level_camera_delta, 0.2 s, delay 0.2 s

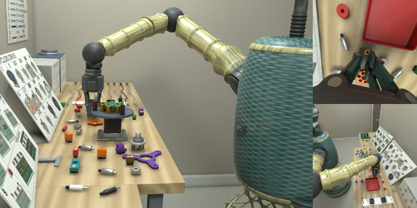R -240 344 1261, -1 100 0, 100 1 7, 13. Camera 375, 1 23 97, 100 -5 0

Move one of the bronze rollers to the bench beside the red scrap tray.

R501501499500500500510
